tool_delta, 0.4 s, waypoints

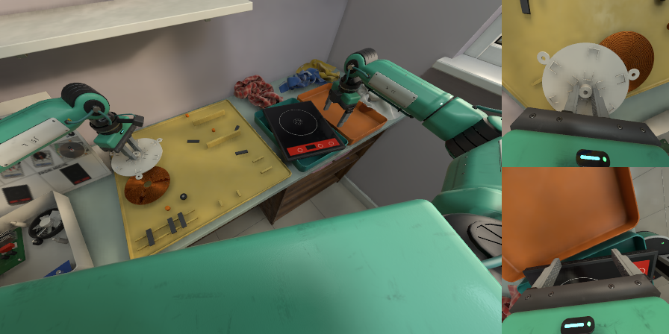R 349 472 574, 0 100 0, 26 0 -96, 100. L -409 465 366, -1 100 1, -12 1 -99, 24. Base. Camera 1357, 0 83 55, 100 0 0

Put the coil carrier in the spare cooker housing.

R500500500 L532579495500501519476 B500500500
